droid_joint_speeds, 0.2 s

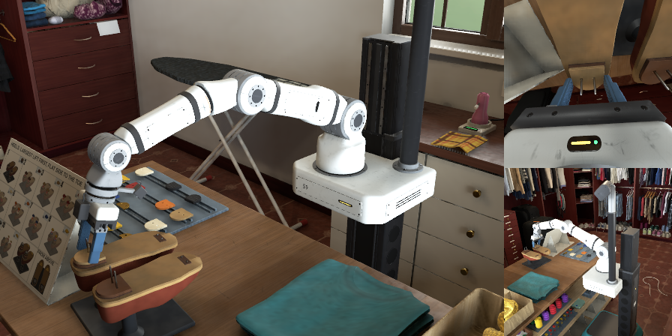R joints 1 63 41 -2 56 6, 875 -28 159, 33 -4 -94, 11 99 -1, 57. Torso joints 505. Base. Camera 1305 980 806, -61 -68 -41, -74 68 -2

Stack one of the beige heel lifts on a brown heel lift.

[0.00, -0.01, 0.01, 0.01, 0.00, 0.00, 0.37, 0.000, 0.000, 0.000, 0.00]
